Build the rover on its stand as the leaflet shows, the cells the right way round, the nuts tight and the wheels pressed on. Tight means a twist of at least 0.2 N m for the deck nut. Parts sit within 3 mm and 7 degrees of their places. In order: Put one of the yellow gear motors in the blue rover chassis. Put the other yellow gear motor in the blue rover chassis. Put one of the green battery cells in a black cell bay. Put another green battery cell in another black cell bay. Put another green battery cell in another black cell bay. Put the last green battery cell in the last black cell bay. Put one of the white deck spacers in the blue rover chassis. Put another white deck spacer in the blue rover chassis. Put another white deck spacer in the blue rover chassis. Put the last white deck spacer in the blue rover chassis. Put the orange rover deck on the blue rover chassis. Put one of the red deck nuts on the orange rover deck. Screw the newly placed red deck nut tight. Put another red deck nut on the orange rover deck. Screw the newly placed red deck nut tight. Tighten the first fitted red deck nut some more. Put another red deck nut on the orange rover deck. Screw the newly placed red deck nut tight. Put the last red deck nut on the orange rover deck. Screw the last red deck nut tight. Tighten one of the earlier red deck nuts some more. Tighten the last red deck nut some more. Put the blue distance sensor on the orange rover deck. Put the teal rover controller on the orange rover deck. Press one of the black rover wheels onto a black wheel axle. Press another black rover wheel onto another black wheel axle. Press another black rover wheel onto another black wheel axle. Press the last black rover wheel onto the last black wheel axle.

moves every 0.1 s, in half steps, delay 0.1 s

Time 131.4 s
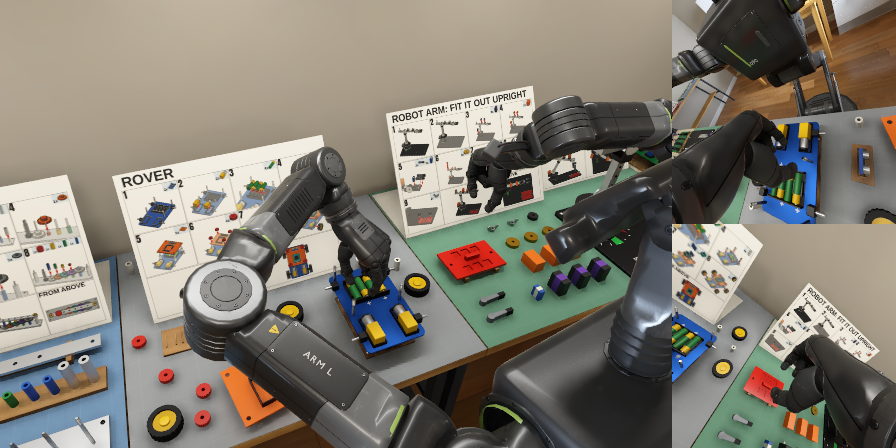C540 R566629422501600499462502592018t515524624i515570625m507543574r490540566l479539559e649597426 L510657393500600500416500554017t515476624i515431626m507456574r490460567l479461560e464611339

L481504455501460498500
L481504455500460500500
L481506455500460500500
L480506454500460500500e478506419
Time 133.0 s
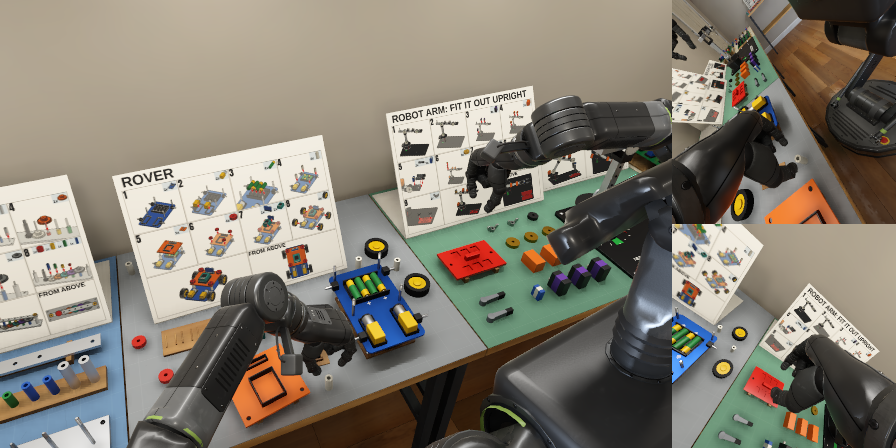C540 R565629421501600499462502592018t515524624i515570625m507543574r490540566l479539559e649597426 L497673362500600500408500461017t515476624i515431626m507456574r490460567l479461560e453624282

L501508498
L503502499
hold
L503498499500500500500
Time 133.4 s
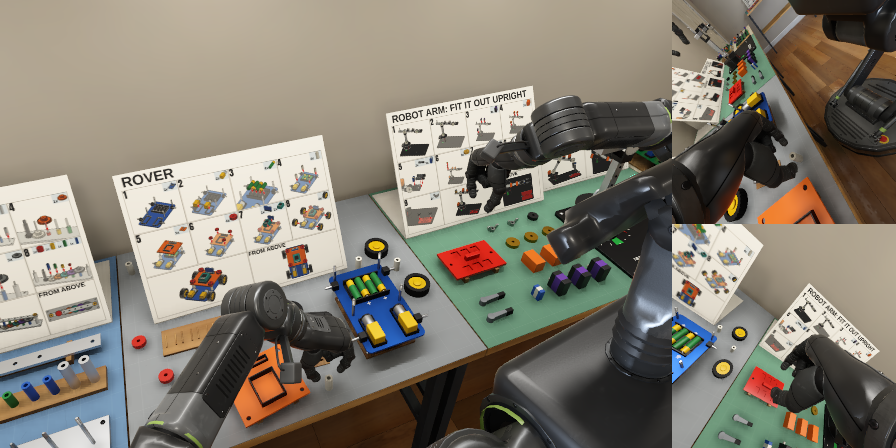C540 R565629421501600499462502592018t515524624i515570625m507543574r490540566l479539559e649597426 L496676362500600500408500461017t515476624i515431626m507456574r490460567l479461560e453624281

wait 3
L504496500
hold
hold
L503498499
hold
hold
L501500498
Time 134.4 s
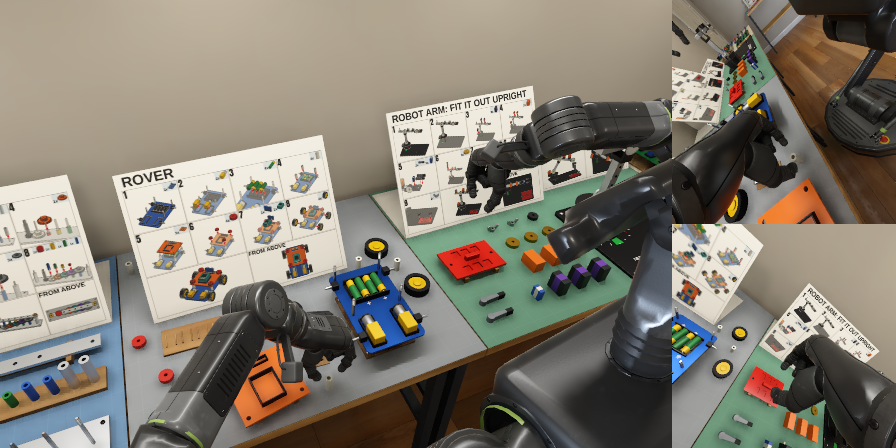C540 R565629421501600499462502592018t515524624i515570625m507543574r490540566l479539559e649597426 L497676362500600500408500461017t515476624i515431626m507456574r490460567l479461560e453624282

L500504500
L500510500e499494502
L500514500
L500518500
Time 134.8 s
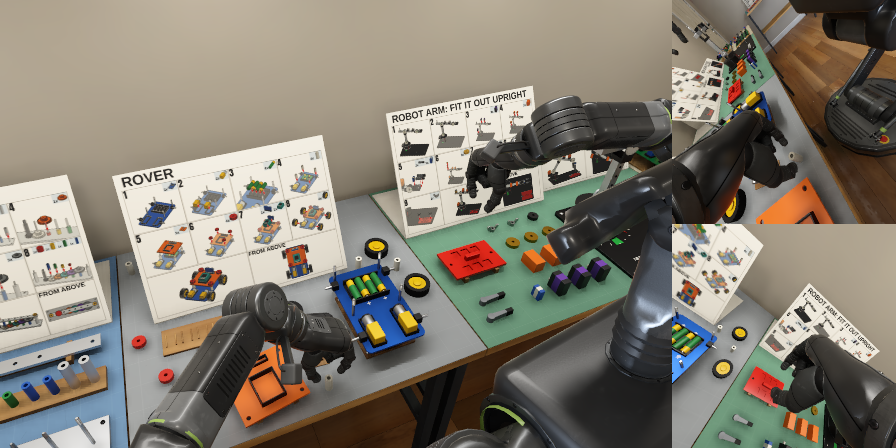C540 R565629421501600499462502592018t515524624i515570625m507543574r490540566l479539559e649597426 L496677363500600500408500461017t515476624i515431626m507456574r490460567l479461560e453624282

L500520500
L500518500
L501512498
hold
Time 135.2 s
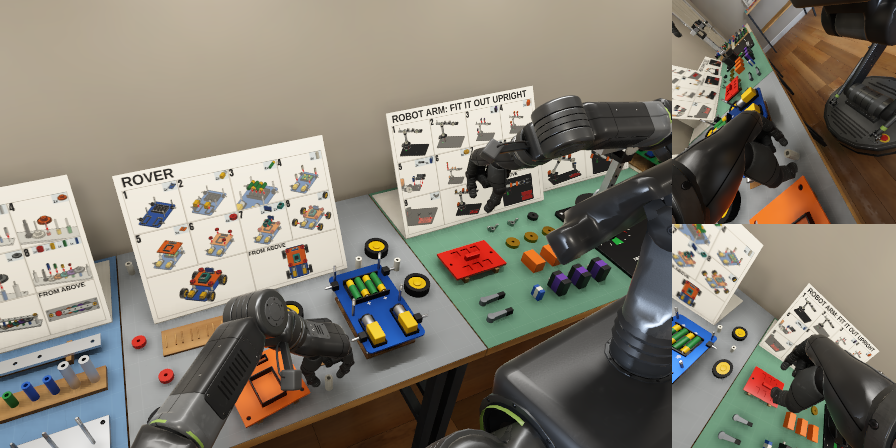C540 R565629421501600499462502592018t515524624i515570625m507543574r490540566l479539559e649597426 L496681363500600500408500462017t515476624i515431626m507456574r490460567l479461560e453624282

hold
L503498499
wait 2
Lt500495500i500505500
hold
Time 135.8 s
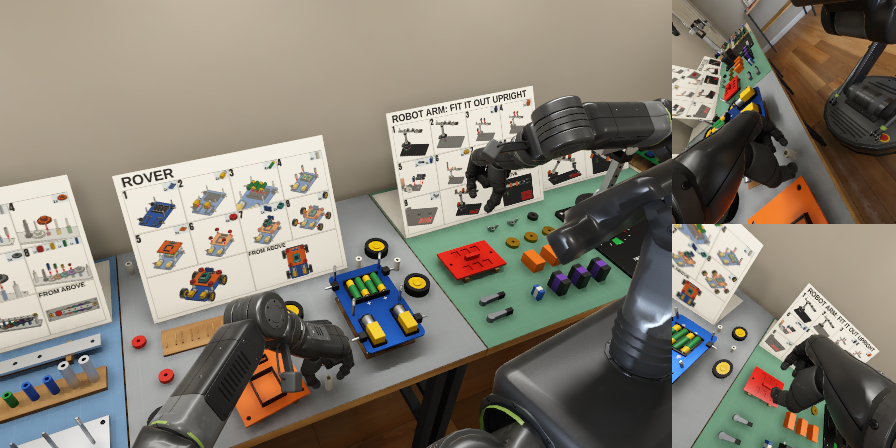C540 R565629421501600499462502592018t515524624i515570625m507543574r490540566l479539559e649597426 L496682363500600500408500461017t515476624i515431626m507456574r490460567l479461560e453625282

Li500506500
Lt500496500i500506500
Lt500496500i500506500
Li500506500
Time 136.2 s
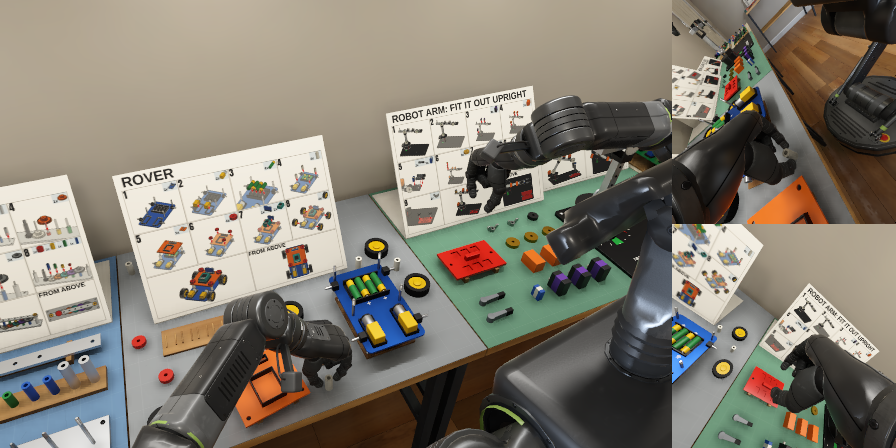C540 R565629421501600499462502592018t515524624i515570625m507543574r490540566l479539559e649597426 L496682363500600500408500461008t515470624i516438626m507456574r490460567l479461560e453625282

Lt500496500i501506500
Lt500496500i501506500
Lt500498499i501504499r500500499l500500499
Lt500494498i501508497m500500498r500500498l500500498
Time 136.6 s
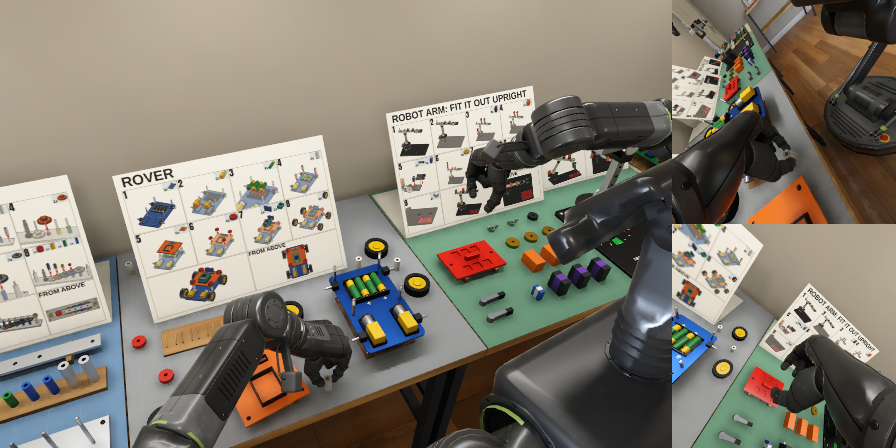C540 R565629421501600499462502592018t515524624i515570625m507543574r490540566l479539559e649597426 L496682363500600500408500461003t515467625i516442627m507456574r490460567l479461560e453625282

Lt500491497i501509496m500500497r500500497l501500497
Lt501490497m500500497r500500497
Lt502489497i502508497m500500497r500500497l501499497
Lm500500497r500500497
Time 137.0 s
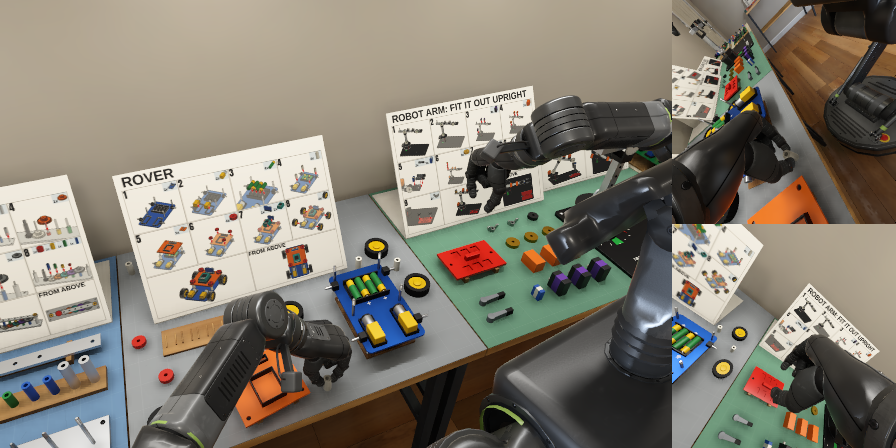C540 R565629421501600499462502592018t515524624i515570625m507543574r490540566l479539559e649597426 L496682363500600500408500461002t515467624i516444625m507456572r490460563l479461557e453625282

L501496498m500500497r500500497l501500498
L501492498t502491498i501509497m500500497r500500497l500500498
L501482498
L503474499m500500497r500499497l500500498
